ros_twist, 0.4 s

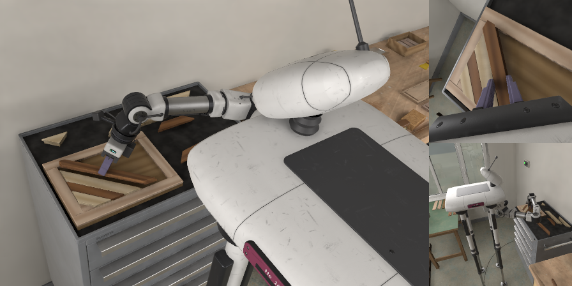R 643 176 55, 13 37 -92, 71 -68 -18, 26. Base. Camera -195 521 978, 56 -49 -67, -57 -81 12

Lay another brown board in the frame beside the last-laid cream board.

twist: {linear: {x: 0.002, y: 0.004, z: -0.025}, angular: {x: 0.00, y: 0.00, z: -0.01}}
gripper: {position: 0.000}
cmd_vel: {linear: {x: 0.000, y: 0.000}, angular: {z: 0.000}}
